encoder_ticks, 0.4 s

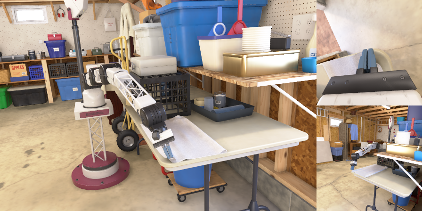R joints 80 77 -4 32 10 46 -160, 287 -1347 775, 21 -46 -87, -93 17 -32, 2. Camera -3 -2274 1270, 25 93 -27, 96 -28 -6
2956,2924,1999,2417,2162,2572,222,2

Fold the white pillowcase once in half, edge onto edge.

2949,2946,1993,2388,2149,2583,234,1
